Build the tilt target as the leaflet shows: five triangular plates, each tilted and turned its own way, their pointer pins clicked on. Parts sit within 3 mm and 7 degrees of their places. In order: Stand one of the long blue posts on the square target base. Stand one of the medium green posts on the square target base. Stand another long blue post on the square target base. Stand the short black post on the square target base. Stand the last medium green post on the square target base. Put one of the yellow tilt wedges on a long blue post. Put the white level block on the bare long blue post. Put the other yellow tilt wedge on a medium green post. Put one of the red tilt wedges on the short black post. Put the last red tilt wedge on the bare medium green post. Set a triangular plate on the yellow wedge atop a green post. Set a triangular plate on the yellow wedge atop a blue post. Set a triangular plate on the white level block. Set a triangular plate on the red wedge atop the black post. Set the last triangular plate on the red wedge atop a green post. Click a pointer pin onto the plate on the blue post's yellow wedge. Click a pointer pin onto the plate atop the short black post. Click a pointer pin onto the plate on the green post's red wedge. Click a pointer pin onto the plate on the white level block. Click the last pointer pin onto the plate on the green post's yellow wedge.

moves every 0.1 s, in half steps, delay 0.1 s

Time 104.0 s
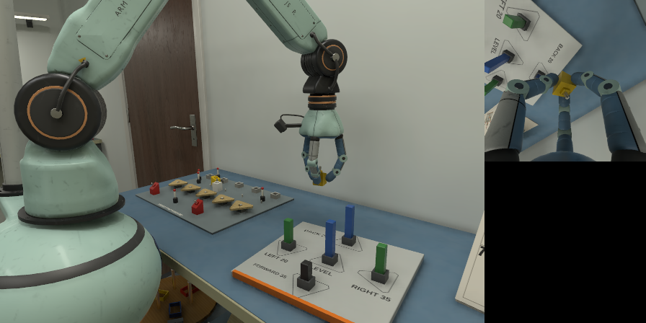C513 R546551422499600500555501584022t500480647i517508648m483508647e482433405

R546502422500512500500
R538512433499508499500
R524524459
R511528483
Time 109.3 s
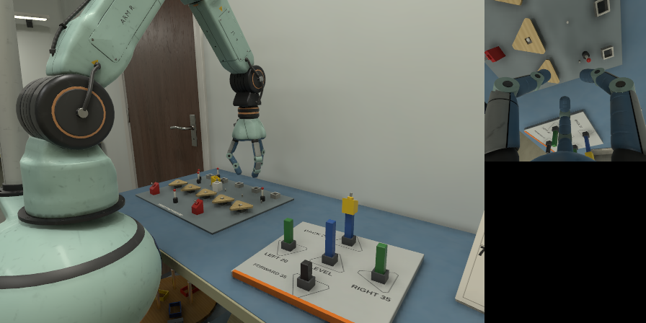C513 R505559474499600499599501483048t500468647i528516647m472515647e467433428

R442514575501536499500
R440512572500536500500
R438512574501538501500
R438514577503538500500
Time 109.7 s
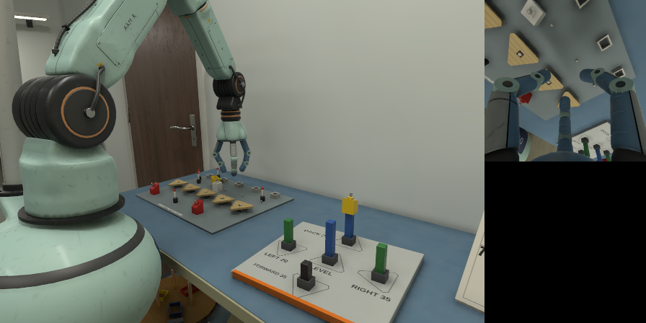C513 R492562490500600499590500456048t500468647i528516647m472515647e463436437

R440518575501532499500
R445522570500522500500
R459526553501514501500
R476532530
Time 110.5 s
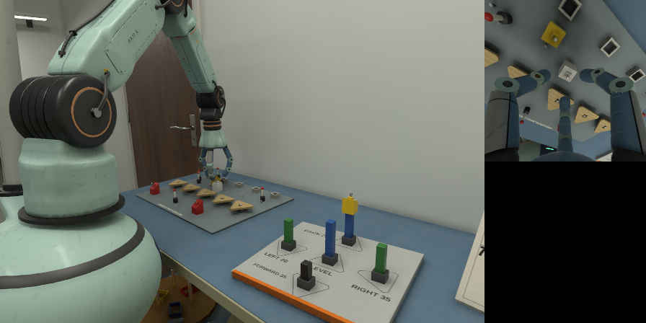C513 R477570508500600500578500437048t500468647i528516647m472515647e457446451

hold
R503510503
R507520504
R507532504
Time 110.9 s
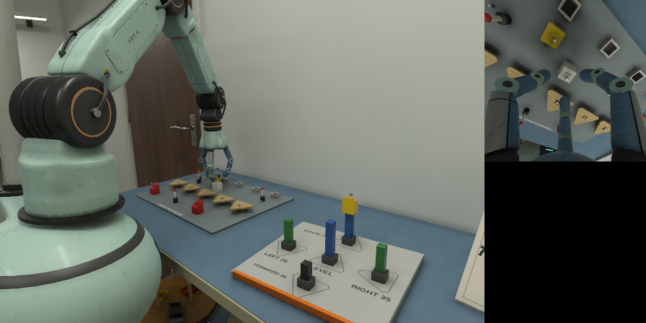C513 R478572508500600500578500437048t500468647i528516647m472515647e457446451

R503538503
R501536501
R500530500
R500516500
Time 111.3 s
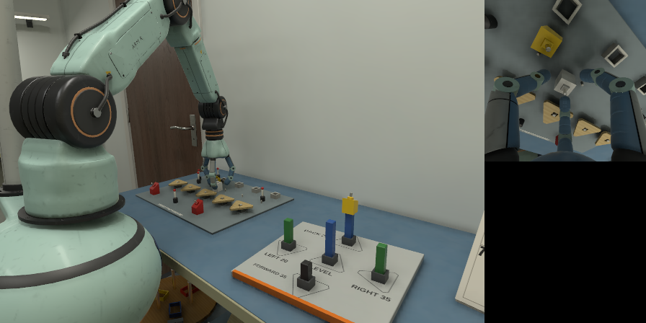C513 R479579509500600500578500437048t500468647i528516647m472515647e459451455

hold
hold
Rt500512500i492496500m509495500
Rt500513499i489494500m511494500
Ri489494500m511494500
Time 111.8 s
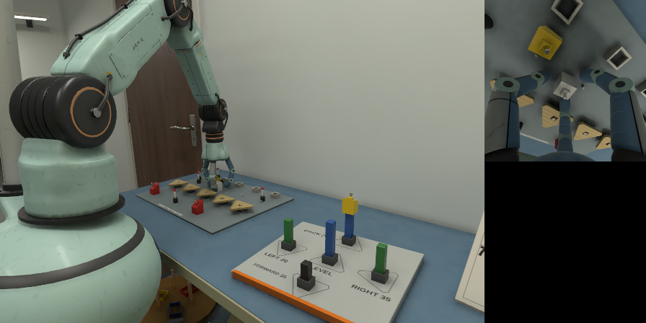C513 R479581509500600500578500437044t500471647i526515647m474514647e459452455

Rt500504500
Ri494496499m505498499
Rt500502500i491495497m508497497
Ri488494496m511496496
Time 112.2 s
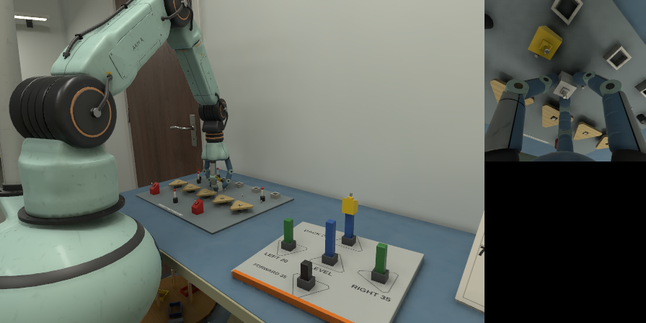C513 R479580509500600500578500437025t500480647i519510648m482510648e459452455

Rt500503499i486493495m513495495
Rt500504498i484493493m516495493
Rt500505498i482493491m517495492
hold
hold
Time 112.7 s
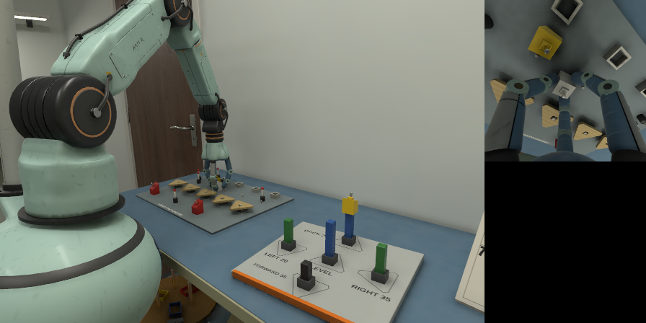C513 R479580509500600500578500437023t500480647i517508648m483508647e459452455

R501486499
R503472497
R510464482
R521464462
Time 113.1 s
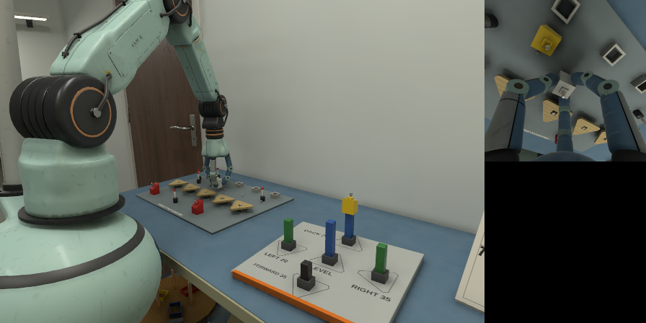C513 R479577508500600500578500437023t500480647i517508648m483508647e459450454

R536468435
R545474415
R549478405
R550478404
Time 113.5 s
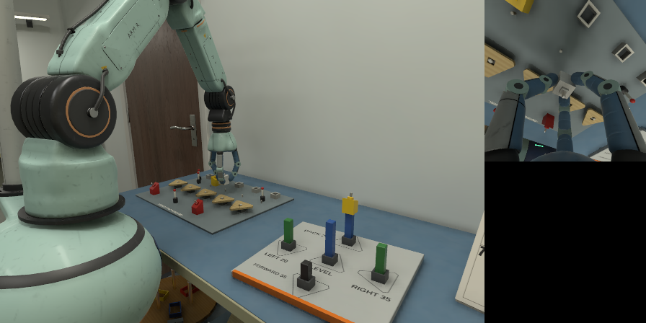C513 R487570493500600501578501437023t500480647i517508648m483508647e461442445

R552480405499502499500
R553480404
R553482404
R553484401499502501500
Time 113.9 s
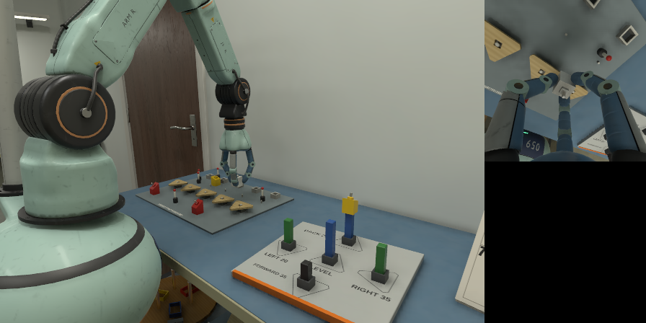C513 R498566472500600501577500436023t500480647i517508648m483508647e465434432

R553484404
R553482404
R553480404
R552480405
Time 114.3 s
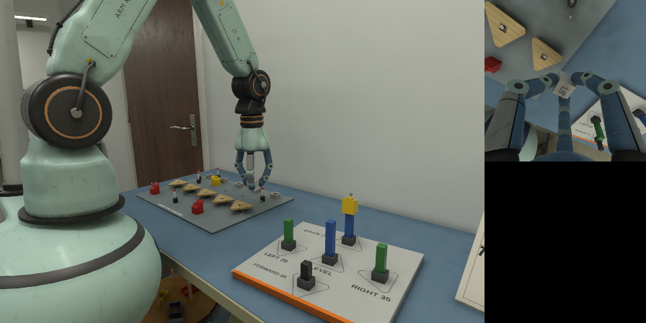C513 R509562451499600501577501436023t500480647i517508648m483508647e469430420

R552482405
R552484405499502499500
R552484402
R550482401
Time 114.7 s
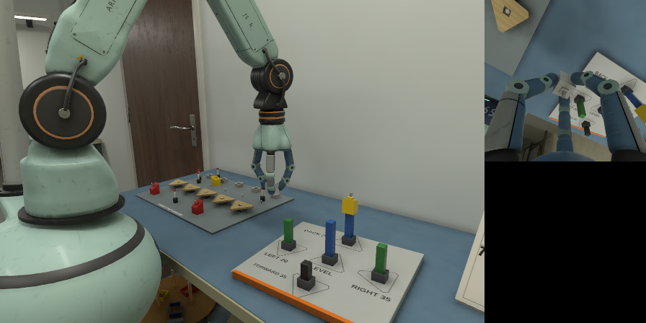C513 R520558430500600501576501435023t500480647i517508648m483508647e471427409

R549482402
R549482402
R549482402
R550480404
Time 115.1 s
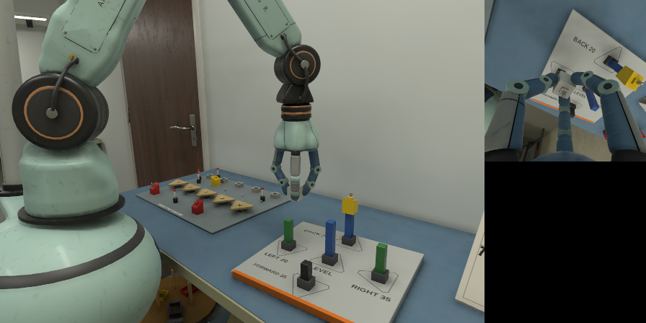C513 R530554408500600502576501435023t500480647i517508648m483508647e474426399

R548486409500502500500
R543494422
R531508446
R518520470
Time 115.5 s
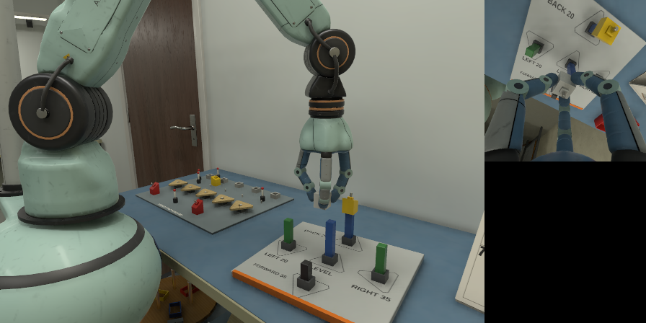C513 R540552390500600502575502434023t500480647i517508648m483508647e478427391

R508516489
R503506497
R500500500499500499500
hold
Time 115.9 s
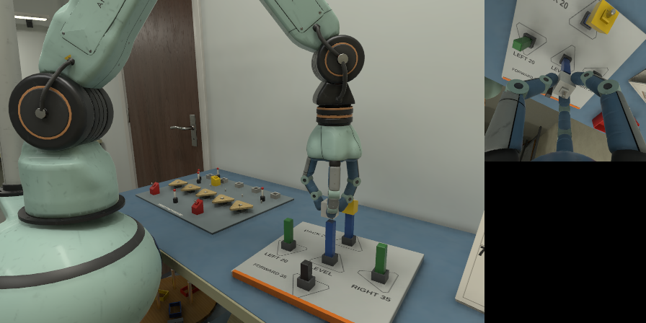C513 R541555388500600502575501434023t500480647i517508648m483508647e481429389

R501502501
R503508503
R504514501
R504516501
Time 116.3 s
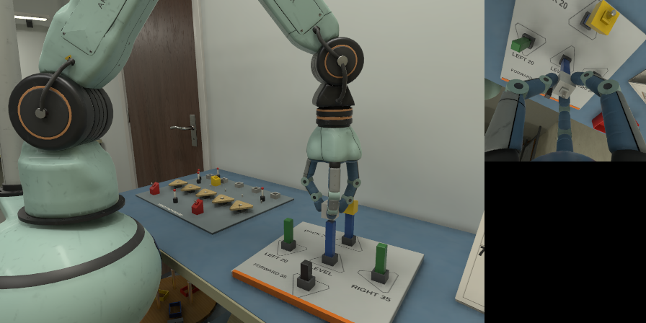C513 R542556388500600501575501434023t500480647i517508648m483508647e481430390

R501514501
R500516500
R500516500
R501514499
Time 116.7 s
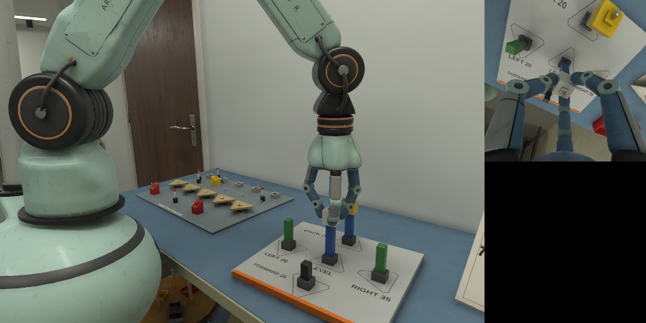C513 R542559388500600501575501434023t500480647i517508648m483508647e484431390

R501512499
hold
hold
Rt500501499i498501499m502501499
Rt500501500i499500500m501500500
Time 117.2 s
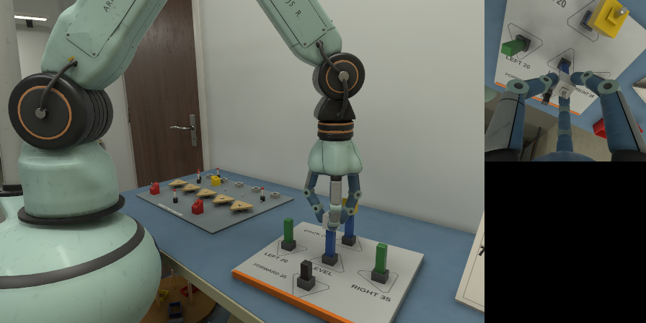C513 R542561388500600501575501434023t500480647i517508648m483508647e485432390

Rt500499500i501500500m499500500
Rt500497500i502501500m498501500
Rt500494500i503502500m496502500
Rt500488500i511508499m489508499
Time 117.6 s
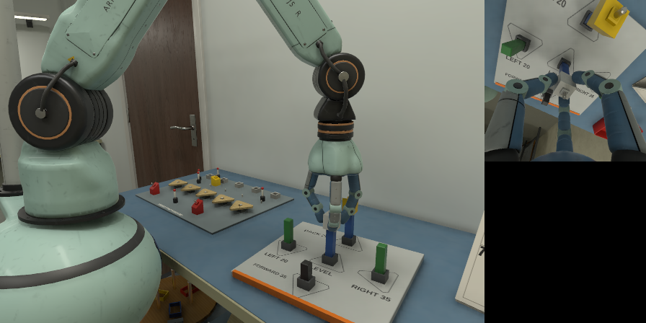C513 R542561388500600501575501434027t500479647i519509648m481509647e485432390

Rt500491500i509507499m492507499
Ri506505499m495505499
Ri501502500
hold
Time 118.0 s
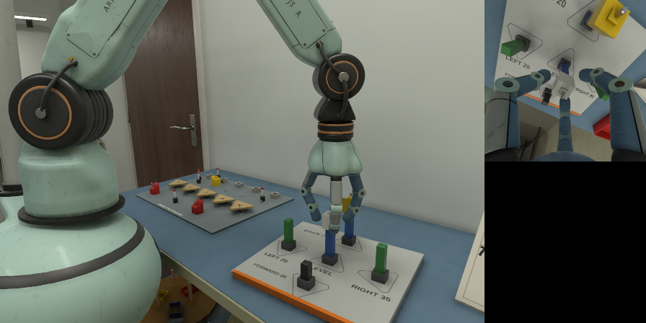C513 R542561388500600501575501434048t500468647i528515647m472516646e485433390

Ri499500500
R500492500
R499480499
R496464504
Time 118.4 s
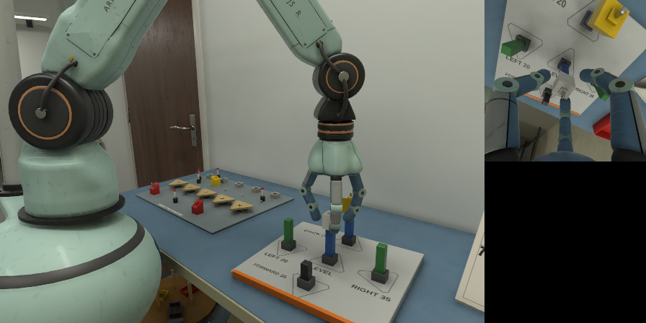C513 R542561388500600501575501434048t500468647i528516647m472516646e485432390

R490448516500498500500
R480446540500492500500
R466460565500486500500
R458478585499478501500
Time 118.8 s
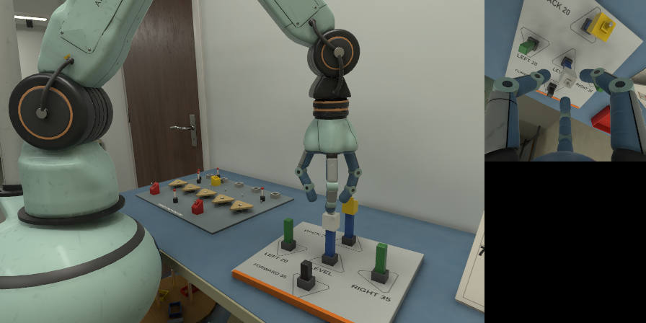C513 R540551392501600501577500436048t500468647i528516647m472516646e478427391

R455494594499472501500
R454504595501468501500
R454510595501466501500
R454514595501466501500
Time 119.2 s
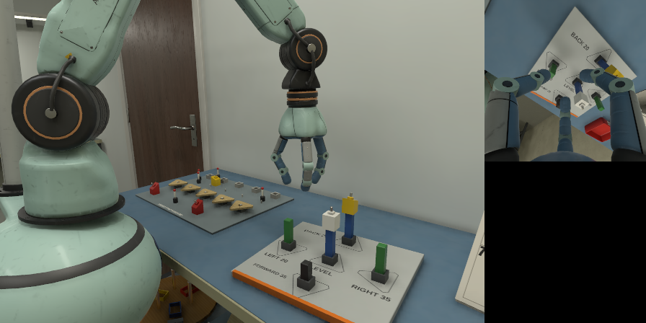C513 R531548411500600500588500452048t500468647i528516647m472516646e470424399

R455514596503468500500
R454514595501468499500
R454514592500468500500
R452516591501468501500
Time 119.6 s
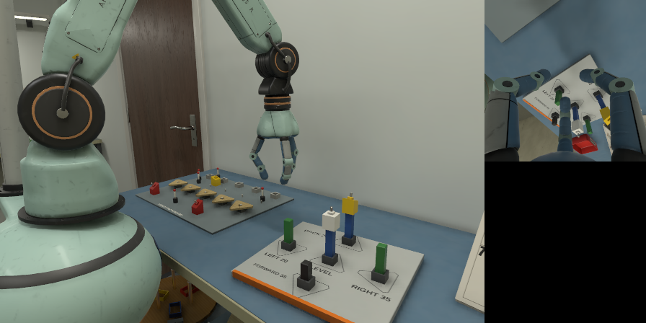C513 R521551432501600500597499476048t500468647i528516647m472516646e467424407

R451516595501466501500
R452514596501466501500
R451514595501466501500
R451514595501468501500
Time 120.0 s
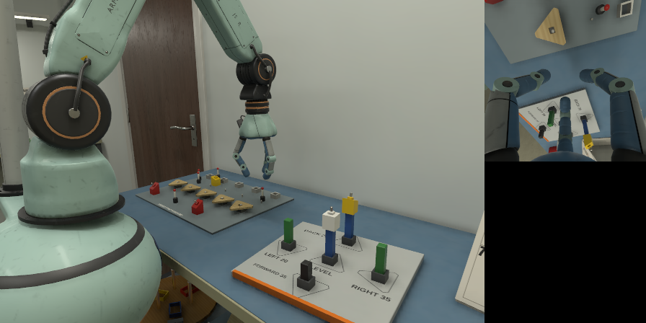C513 R511554452500600500600500500048t500468647i528516647m472516646e466427416

R454514595501468501500
R455514594501468501500
R455514594503466500500
R452514594503466500500
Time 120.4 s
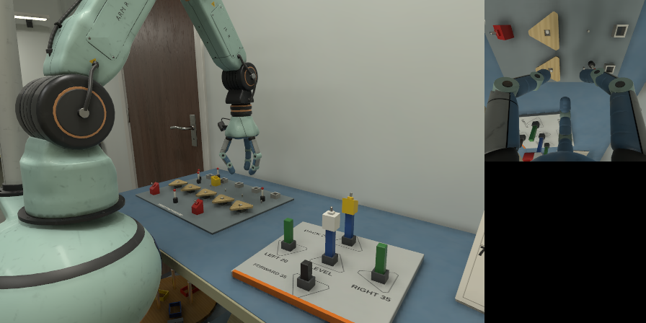C513 R500557473500600499597500525048t500468647i528516647m472516646e464431427

R451516595501468501500
R451516598501468501500
R452514599501468501500
R454514598501468501500
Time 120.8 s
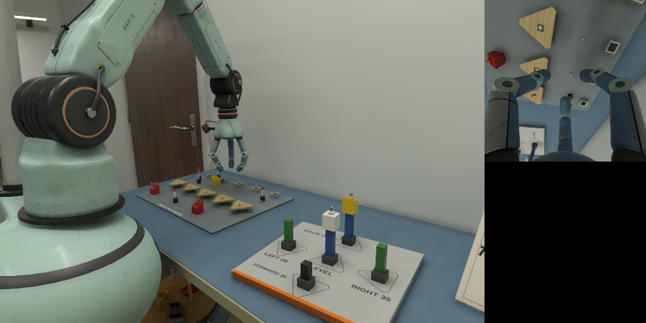C513 R490561494500600499588500548048t500468647i527516647m472516646e461437439

R454516595500468500500
R455518591501474499500
R459520584503482500500
R469526562501490501500
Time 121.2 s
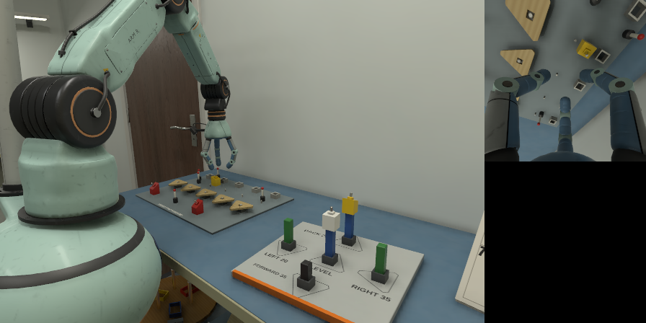C513 R480564515500600499575501566048t500468647i527516647m472516646e457447452

R482532535501496501500
R493526516
hold
R500502500
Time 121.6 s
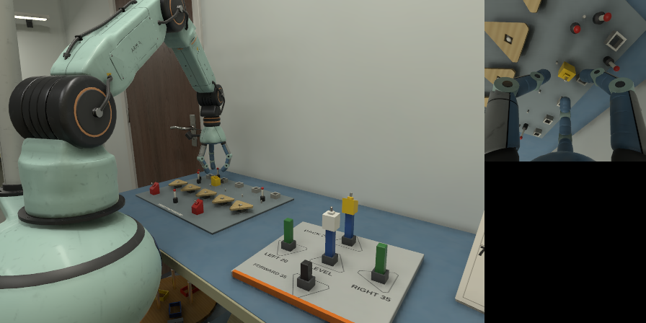C513 R475570524500600499571501570048t500468647i527516647m472516646e455454458

hold
hold
R501510499
R503520500
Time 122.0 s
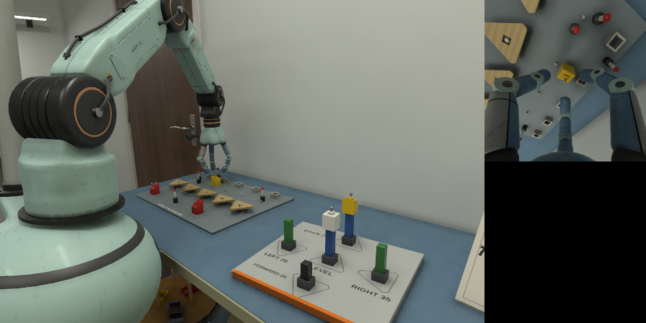C513 R475570524500600500572500570048t500468647i527516647m472516646e455454458

R501534501
R501540501501498499500
R500540500
R500530500
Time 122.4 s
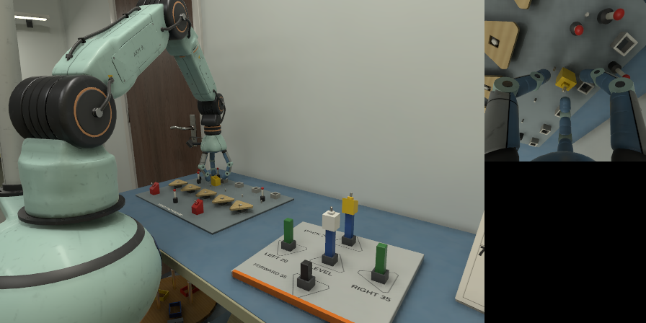C513 R476578524500600500571500570048t500468647i527516647m472516646e456458461

R499516499
R500504500
R500500500
hold
Rt500510500i491495500m509495501
